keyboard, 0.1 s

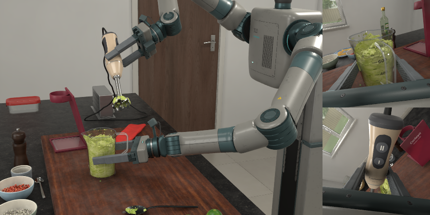R -169 288 1473, -79 49 -36, 19 76 62, 57. L -201 573 1331, -98 17 7, 7 0 100, 93. Camera 682, 0 29 96, 100 -1 0

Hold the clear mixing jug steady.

R> a2 r3 s4 i2 q2 j1 x10 L> x10
